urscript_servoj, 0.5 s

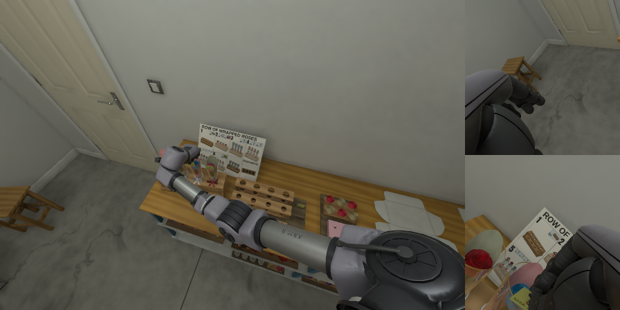R joints 46 -7 42 -43 -70 68, 697 -293 336, 4 -7 -100, 57 -82 8, 0, tips 15 39 125, 21 50 126, 5 50 125, -11 41 62, -27 39 56. L joints 0 22 116 18 -78 10, 476 359 333, 0 0 -100, -100 0 0, 96, tips 15 12 123, 26 -105 124, 5 -106 125, -16 -106 122, -40 -102 103. Torso joints 677. Base. Head -48 52. Camera 210 -56 1024, 41 -46 -79, -74 -67 0
servoj([0.8020, -0.1187, 0.7308, -0.7526, -1.2174, 1.1866]) # right
rq_move(255) # right
set_thumb([0.015, 0.039, 0.125]) # right
set_index([0.021, 0.050, 0.126]) # right
set_middle([0.005, 0.050, 0.125]) # right
set_ring([-0.011, 0.041, 0.062]) # right
set_little([-0.027, 0.039, 0.056]) # right
servoj([0.0073, 0.3842, 2.0195, 0.3131, -1.3551, 0.1673]) # left
rq_move(0) # left
set_thumb([0.015, 0.012, 0.123]) # left
set_index([0.026, -0.105, 0.124]) # left
set_middle([0.005, -0.106, 0.125]) # left
set_ring([-0.016, -0.106, 0.122]) # left
set_little([-0.040, -0.102, 0.103]) # left
set_torso([0.677])
set_base([0.000, 0.000, 0.0000])
set_head([-0.8392, 0.9084])

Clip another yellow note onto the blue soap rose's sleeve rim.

servoj([0.7833, -0.1225, 0.7417, -0.7794, -1.1959, 1.1957]) # right
set_thumb([0.015, 0.044, 0.123]) # right
set_index([0.021, 0.046, 0.124]) # right
set_middle([0.005, 0.048, 0.124]) # right
set_little([-0.027, 0.038, 0.057]) # right
